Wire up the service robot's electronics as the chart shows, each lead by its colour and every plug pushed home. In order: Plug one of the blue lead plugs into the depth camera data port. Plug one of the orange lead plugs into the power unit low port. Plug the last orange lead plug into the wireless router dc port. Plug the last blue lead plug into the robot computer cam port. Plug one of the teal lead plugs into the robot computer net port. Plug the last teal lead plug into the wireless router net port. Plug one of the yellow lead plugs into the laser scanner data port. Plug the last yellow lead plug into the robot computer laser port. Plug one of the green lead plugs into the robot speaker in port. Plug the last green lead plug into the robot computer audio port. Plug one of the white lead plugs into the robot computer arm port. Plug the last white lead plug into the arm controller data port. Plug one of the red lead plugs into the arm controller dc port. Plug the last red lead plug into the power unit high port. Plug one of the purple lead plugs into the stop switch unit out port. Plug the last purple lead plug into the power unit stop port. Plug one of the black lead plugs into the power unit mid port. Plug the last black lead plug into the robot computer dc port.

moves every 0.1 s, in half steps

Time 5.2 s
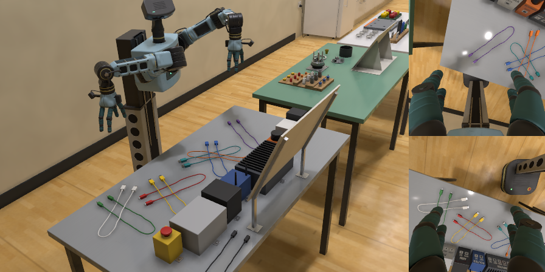C529 R394688625500600500530500596112t519434631i519566631m481566631r481434631e459637664 L528674737500600500470500405111t519566631i519434631m481434631r481566631e512633811

R498498504 L498498504
R498496504 L498496504
R498486504e502488501 L498486504e499488497
R499474502e500474500 L498474504e501476498
R499458502e500460500 L498458504e501460498
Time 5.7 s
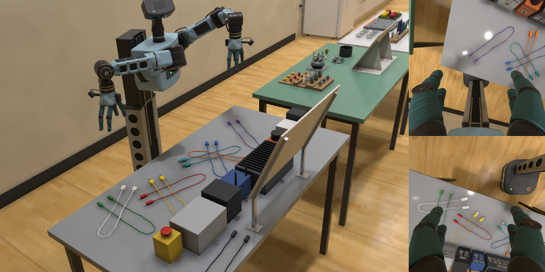C529 R394687625500600500530500596112t519434631i519566631m481566631r481434631e459635664 L528672737500600500470500405111t519566631i519434631m481434631r481566631e512631811

R498446504e500450500 L498446504e499450497
R498434504e500444500 L498434504e498444495
R498432504e500442500 L498434504e498442495
R499436502e500444500 L498438504e498442495
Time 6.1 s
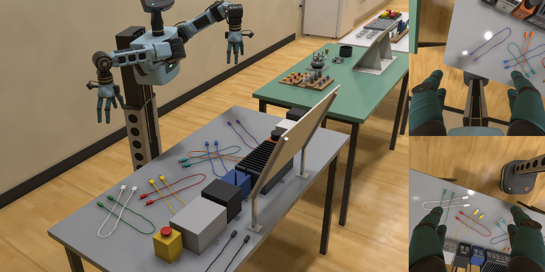C529 R394677625500600500530500595112t519434631i519566631m481566631r481434631e459626664 L528662737500600500470500404111t519566631i519434631m481434631r481566631e512622811

R499442502e500446500 L499442502e499444497
R498444504e500446500 L499444502e499446497
R498444504e500446500 L496444503e499446497
R498446504e500448500 L496446503e501448498
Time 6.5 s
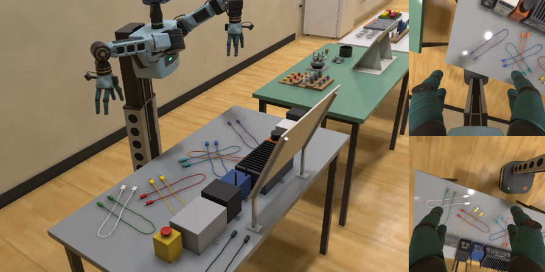C529 R394667625500600500530500595112t519434631i519566631m481566631r481434631e459617664 L528653737500600500470500405111t519566631i519434631m481434631r481566631e512613810

R498446504e500446500 L498446504e501448498
R498442504e500446500 L498444504e501446498
R498444504e500446500 L498444504e501446498
R499444502e500446500 L498444504e501446498
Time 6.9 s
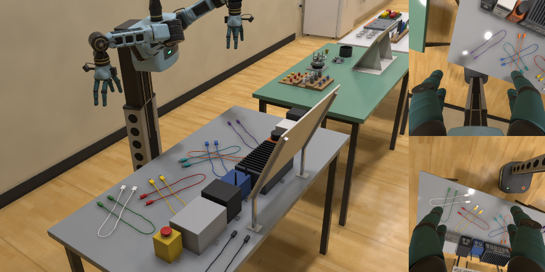C529 R394658625500600500530500596112t519434631i519566631m481566631r481434631e459608664 L528644737500600500470500405111t519566631i519434631m481434631r481566631e512604810

R499444502e500446500 L498444504e501446498
R496442503e500444500 L498444504e499446497
R496444503e500446500 L498446504e499446497
R498452504e503450499 L498452504e501450498
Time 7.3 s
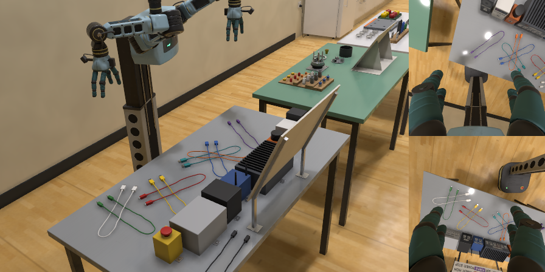C529 R394649625500600500530500595112t519434631i519566631m481566631r481434631e459599664 L528635737500600500470500404111t519566631i519434631m481434631r481566631e512595811

R498464504e503458499 L498464504e503458499
Le503474499
hold
hold
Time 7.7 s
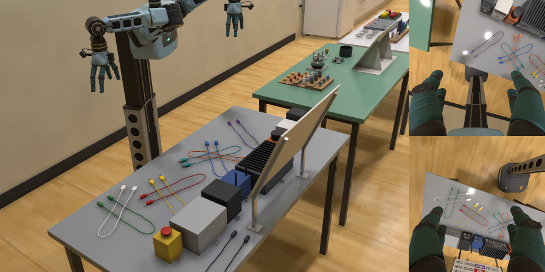C529 R394645625500600500530500596112t519434631i519566631m481566631r481434631e459593664 L528630737500600500470500405111t519566631i519434631m481434631r481566631e512589811

hold
R498496504
hold
R496494505501498503500
R491492505501496507500
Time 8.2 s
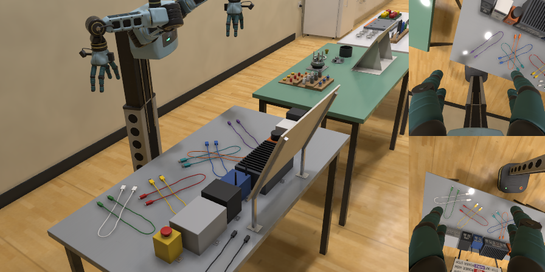C529 R394645625499600501529500596112t519434631i519566631m481566631r481434631e459593664 L528630737500600500470500405111t519566631i519434631m481434631r481566631e512589811

R487490505502496514500e512522497
R481486507502494519500e517532497
R479480507504490524500e521540497
R476476508506488529500e523546498
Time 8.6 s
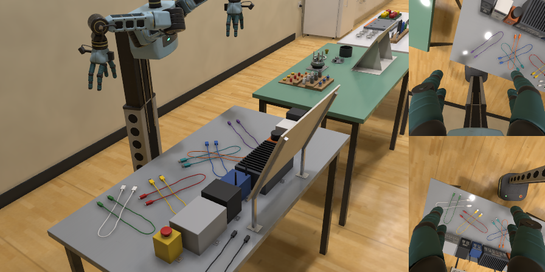C529 R391642626488599502525501597112t519434631i519566631m481566631r481434631e461597664 L528630737500600500470500405111t519566631i519434631m481434631r481566631e512589811

R473470509508486535500e526558497
R472464511510484540500e526568497
R472456511511482545500e524580496
R475450510513480551500e524586501
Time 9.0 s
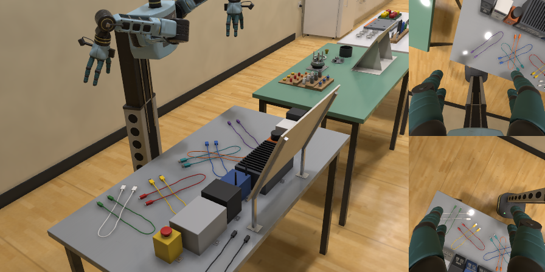C529 R386636627465593505516501599112t519434631i519566631m481566631r481434631e465607663 L528630737500600500470500405111t519566631i519434631m481434631r481566631e512589811

R480444508518478555500e518596500
R486440506522478560500e513606504 Le498500499
R495434506525476563500e506616505
R505430504530476568500e499626511
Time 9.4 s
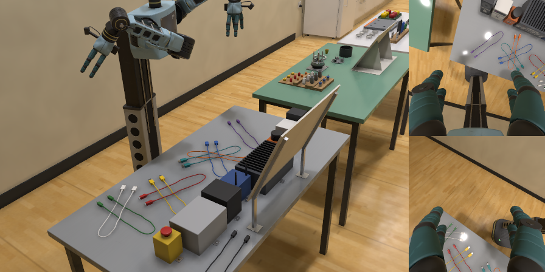C529 R383626628435575508503492600112t519434631i519566631m481566631r481434631e468624664 L528630737500600500470500405111t519566631i519434631m481434631r481566631e512589811

R516426503532476571500e489630514
R530426501537476575500e476634517
R543430498542478578500e463638522
R559438497545480582500e447640528
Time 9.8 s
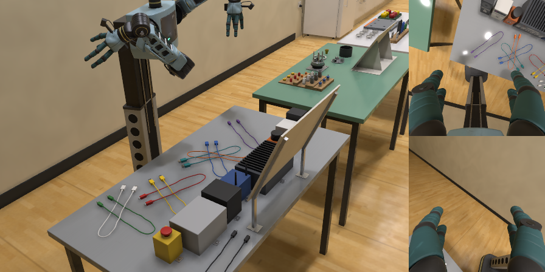C529 R388613628408539510498471596112t519434631i519566631m481566631r481434631e465645666 L528630737500600500470500405111t519566631i519434631m481434631r481566631e512589811

R574446493551482584500e431638533
R588460493554484586500e415632539
R599476492555488589500e400626543
R607496494558492592500e384616548
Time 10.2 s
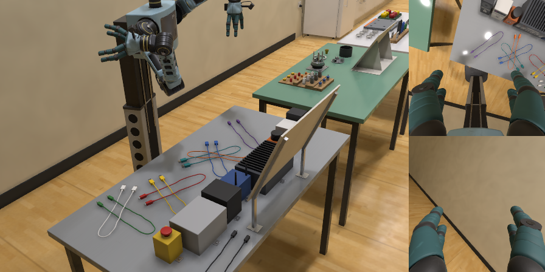C529 R403606626401488504510445583112t519434631i519566631m481566631r481434631e453668672 L528630737500600500470500405111t519566631i519434631m481434631r481566631e512589811

R614518495559498595500e368604552
R614540497561502596500e355586557
R615564500559506599500e344568561
R622586505555504606500e337550566
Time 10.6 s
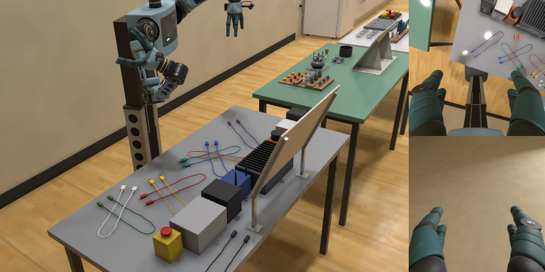C529 R423611625423437491545435561112t519434631i519566631m481566631r481434631e430684682 L528630737500600500470500405111t519566631i519434631m481434631r481566631e512589811

R640614514553500621500e333534575
R672648534550488640500
R711692573544472663500e336496605 L498498504
R741730631535456686500e340474612
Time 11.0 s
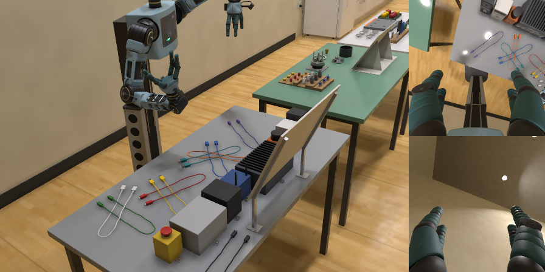C529 R455635631493407464580473554112t519434631i519566631m481566631r481434631e403688696 L528630737500600500470500404111t519566631i519434631m481434631r481566631e512589811

R741744682517450695500e354454601
R710726696502450685500e378446565
R669686666499452659500e410450517
R637644612512454628500e442464468
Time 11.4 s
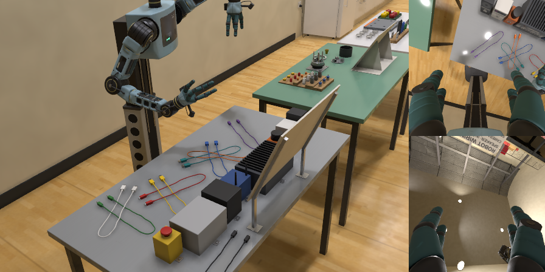C529 R489668657574441469559536572112t519434631i519566631m481566631r481434631e383681710 L528630737500600500470500404111t519566631i519434631m481434631r481566631e512589810

R616610567534458601500
R603590540555464584500
R589582536572470577500
R572580544579476576500
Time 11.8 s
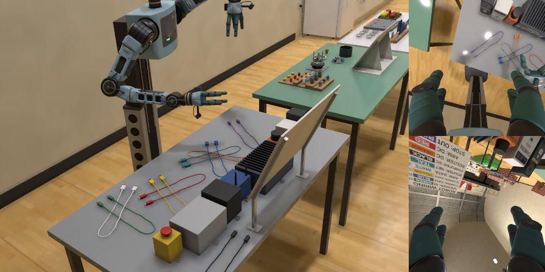C529 R509688667598499482517531594112t519434631i519566631m481566631r481434631e381679697 L528630737500600500470500405111t519566631i519434631m481434631r481566631e512589810

R548580552577480579500
R521580559571486583500
R492580558561490585500e544462390
R467576555551496587500e545458397
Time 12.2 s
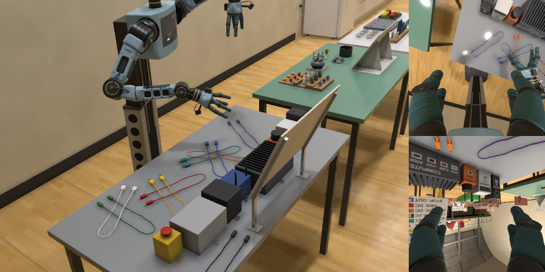C529 R513703677589546498504496600112t519434631i519566631m481566631r481434631e386675679 L528630737500600500470500405111t519566631i519434631m481434631r481566631e512589811

R444568546540500588500e544452404
R425558535529502587500e544450413
R412548522522506584500e542448422
R404536511513508579500e537450431
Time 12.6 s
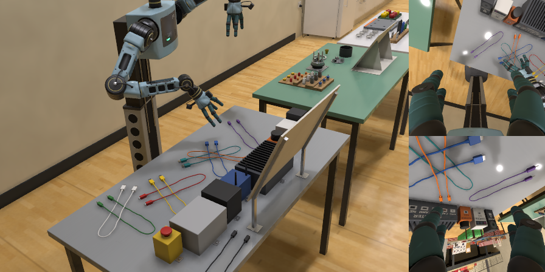C529 R500715682558581508512482598112t519434631i519566631m481566631r481434631e392667666 L528630737500600500470500405111t519566631i519434631m481434631r481566631e512589811

R402524502507510574500e535452441
R403512493500510569500e532456451
R409502487495510562500e529458458
R417496484494510555500e525464467
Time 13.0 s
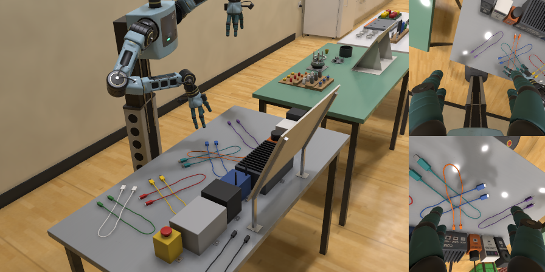C529 R483718681524597506523488597112t519434631i519566631m481566631r481434631e396659657 L528630737500600500470500405111t519566631i519434631m481434631r481566631e512589811

R428492483492510545500e522470473
R439490484493508539500e517476479
R451488486492506530500e514482485
R465488490494506522500e511486490
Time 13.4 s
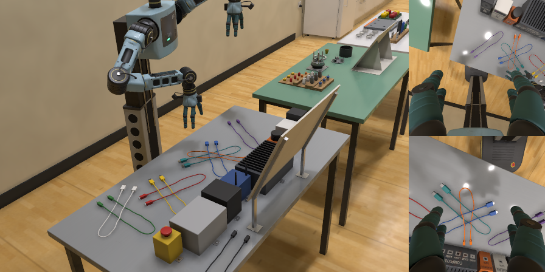C529 R473717679504600502529497596112t519434631i519566631m481566631r481434631e399655653 L528630737500600500470500405111t519566631i519434631m481434631r481566631e512589811

hold
R490494497
hold
R497498501499500502500
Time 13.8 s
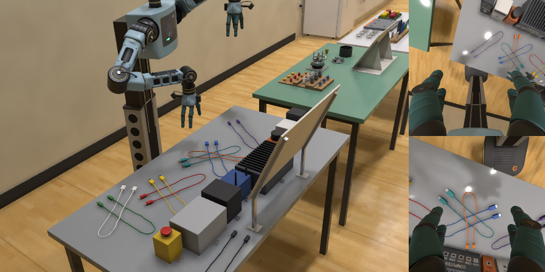C529 R471716678500600500530500595112t519434631i519566631m481566631r481434631e399653653 L528630737500600500470500405111t519566631i519434631m481434631r481566631e512588811

hold
hold
hold
L496502503497500501500
L492508498495502506500
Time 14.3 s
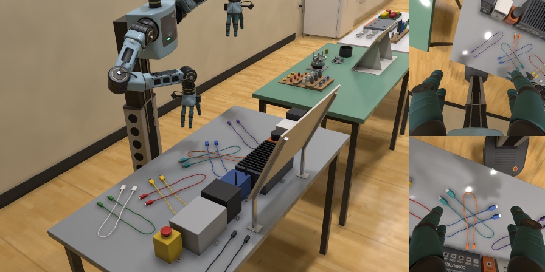C529 R471716678500600500530500595112t519434631i519566631m481566631r481434631e400653653 L528630737500600500470500405111t519566631i519434631m481434631r481566631e512589811

L483518490489504514500
L472528480480508524500
L461538470470508534500
L451542463461508544500
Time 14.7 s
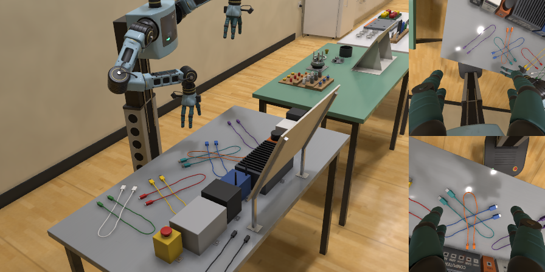C529 R471716678500600500530500595112t519434631i519566631m481566631r481434631e400653653 L524634733488599491468487406111t519566631i519434631m481434631r481566631e515593812

L443540457452506554500
L438532454443502564500
L437518452435494571500
L446500456428484576500
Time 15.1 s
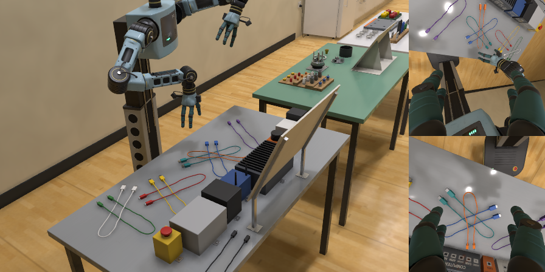C529 R471716678500600500530500595112t519434631i519566631m481566631r481434631e400653653 L514640724457583464476451416111t519566631i519434631m481434631r481566631e520607818

L462484464425474582500
L489470477424462588500
L524464492425448591500
L561470512432434591500
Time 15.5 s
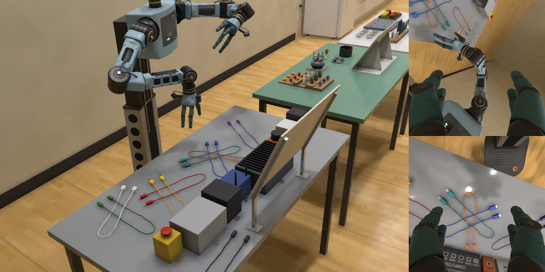C529 R471716678500600500530500595112t519434631i519566631m481566631r481434631e400653653 L509635718439534428521420444111t519566631i519434631m481434631r481566631e521629830

L596486535442422592500
L626516561454412591500
L644552587469404592500
L648594611486400589500e401590614
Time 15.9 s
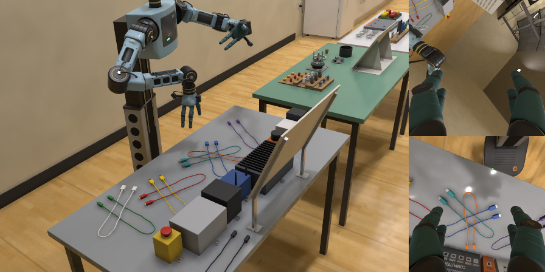C529 R471716678500600500530500595112t519434631i519566631m481566631r481434631e400653653 L529634725476486404576435490111t519566631i519434631m481434631r481566631e511651847

L637634635502400588500e392564614
L613670652517402584500e387540610
L580696667533408583500e388518604
L545716679548412585500e392498595
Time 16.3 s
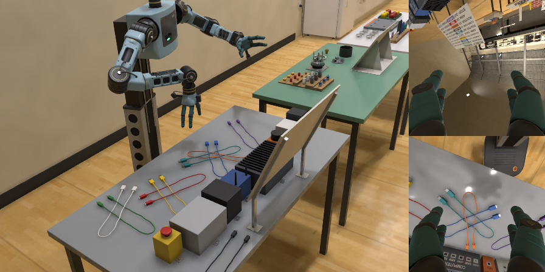C529 R471716678500600500530500595112t519434631i519566631m481566631r481434631e400653653 L551659748536495407590476536111t519566631i519434631m481434631r481566631e493659866

L515720689559416590500e406484581
L490708691561418594500e423476563
L467684684563426595500e443478546
L445652671560434593500e457484530
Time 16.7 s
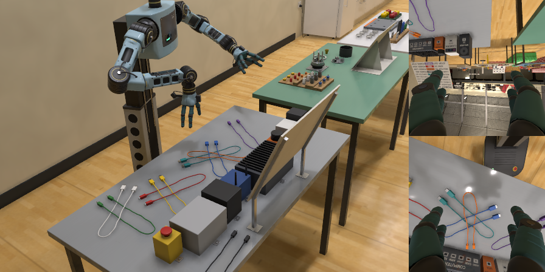C529 R471716678500600500530500595112t519434631i519566631m481566631r481434631e400654653 L553694779562547438570501571111t519566631i519434631m481434631r481566631e479655878

L424622654555442589500e468490520
L408594636551452584500e474496512
L398568620546460580500e479502507
L393546602540470573500e482502505
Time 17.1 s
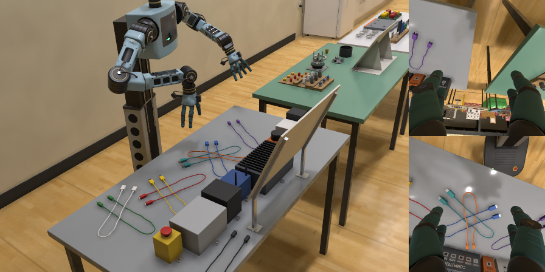C529 R471716678500600500530500595112t519434631i519566631m481566631r481434631e400654653 L540713803542586473544506590111t519566631i519434631m481434631r481566631e474653881

L396528587537476567500e485504504
L405514574532484558500e488504503
L416504559526488548500e490504502
L432498545521492539500e493506501
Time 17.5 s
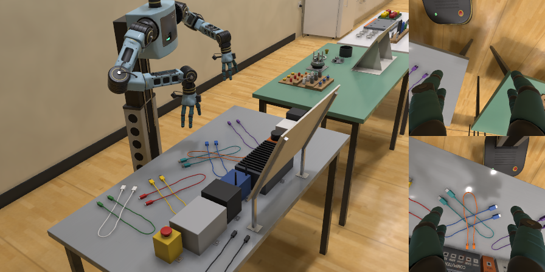C529 R471716678500600500530500595112t519434631i519566631m481566631r481434631e400654653 L523717817513599493532503595111t519566631i519434631m481434631r481566631e472653882

L449496533516494527500e496504500
L468496520509496518500
hold
L493498505
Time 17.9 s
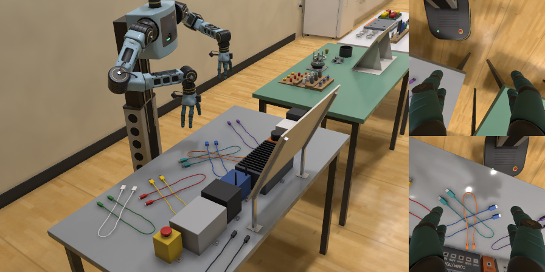C529 R471716678500600500530500595112t519434631i519566631m481566631r481434631e400654653 L517716821501600499530500595111t519566631i519434631m481434631r481566631e471653883

L496500503501500503500
hold
hold
hold
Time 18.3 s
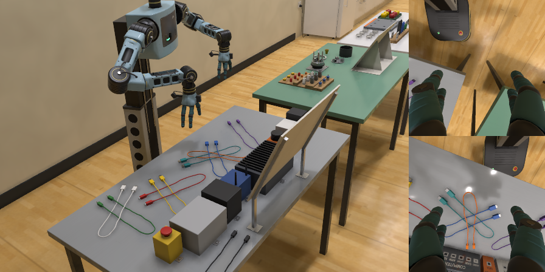C529 R471716678500600500530500595112t519434631i519566631m481566631r481434631e400654653 L516716821500600500530500595111t519566631i519434631m481434631r481566631e471653883

hold
L497498501
L495498502
hold
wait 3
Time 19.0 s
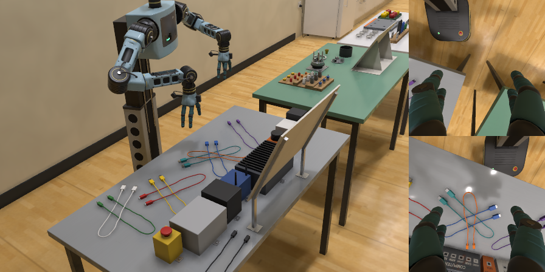C529 R471716678500600500530500595112t519434631i519566631m481566631r481434631e400654653 L516716821500600500530500595111t519566631i519434631m481434631r481566631e471653883

B503497496
B511490488
B520481478
B529473469
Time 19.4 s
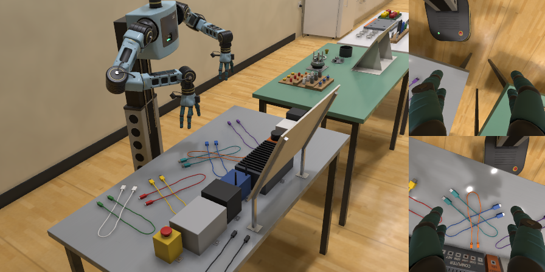C529 R470715672500600499533501594112t519434631i519566631m481566631r481434631e399654648 L520716814500600499533501594111t519566631i519434631m481434631r481566631e478653875

B536466461
B541460455
B543457451
B544456450
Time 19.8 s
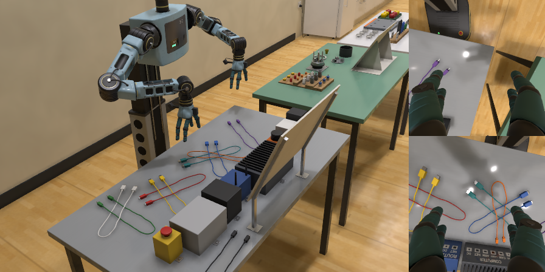C529 R468716643500600500546500589112t519434631i519566631m481566631r481434631e393654630 L536716777499600500545500589111t519566631i519434631m481434631r481566631e502653845

B543458451
B539461455
B534467461
B528474470
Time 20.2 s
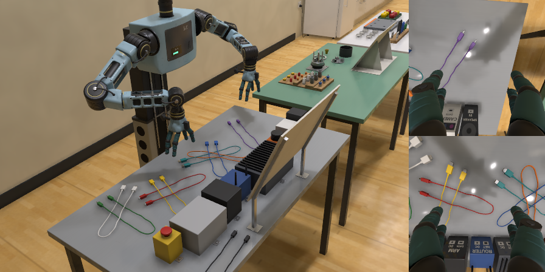C529 R461717615500600501557500582112t519434631i519566631m481566631r481434631e385654613 L546716738500600500557500582111t519566631i519434631m481434631r481566631e522653812

B520482479
L500500509 B510490489
hold
hold
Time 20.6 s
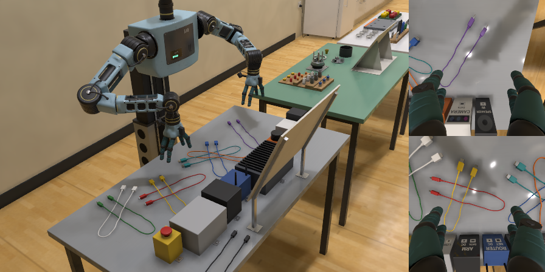C529 R458716607500600500561500579112t519434631i519566631m481566631r481434631e382654608 L549716727500600500561500580111t519566631i519434631m481434631r481566631e527653801

hold
hold
hold
hold
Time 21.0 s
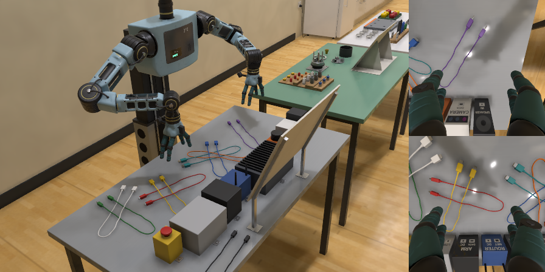C529 R458716608500600500561500580112t519434631i519566631m481566631r481434631e382654609 L549716728500600500560500580111t519566631i519434631m481434631r481566631e527653801

hold
hold
hold
hold
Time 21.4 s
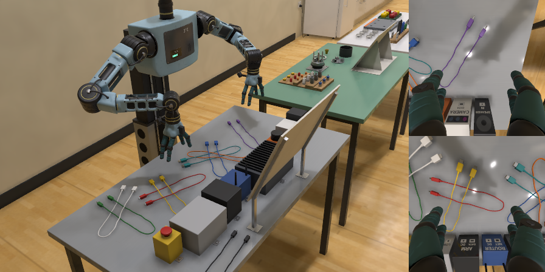C529 R458716608500600500561500579112t519434631i519566631m481566631r481434631e382654609 L548716728500600500560500580111t519566631i519434631m481434631r481566631e527653801

hold
hold
hold
hold
hold
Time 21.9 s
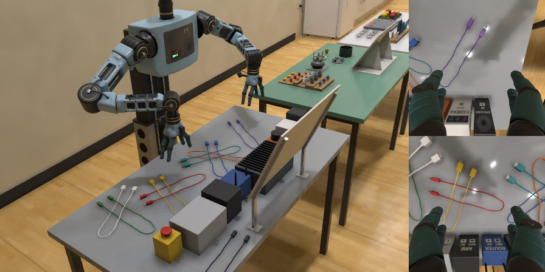C529 R458716608500600500561500579112t519434631i519566631m481566631r481434631e382654609 L549716728500600500560500580111t519566631i519434631m481434631r481566631e527653801

hold
hold
Rt500512500i500488500m500488500r500512500 L480508486500476500500t500488500i500512500m500512500r500488500
L461520470500450500500
Rt500511500i500489500m500489500r500511500 L436534449500418500500t500489500i500511500m500511500r500489500
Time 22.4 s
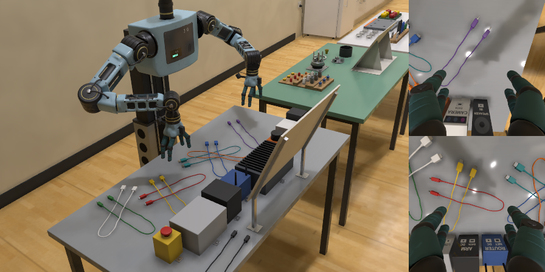C529 R458716608500600500561500579099t519443632i519558632m481558632r481442632e382654609 L546717726500600500551500586099t519557632i519442632m481442632r481558632e526657799

Rt500511499i500490499m500490499r500510499 L418542432500394500500t500489499i500510499m500510499r500490499
Rt500511500i500489500m500489500r500511500 L407548422500380500500t500489500i500511500m500511500r500489500e423620425
Rt500511500i500489500m500489500r500511500 L400550417499372497500t500489500i500511500m500511500r500489500
Rt500512500i500488500m500488500r500512500 L399550416499370497500t500488500i500512500m500512500r500488500
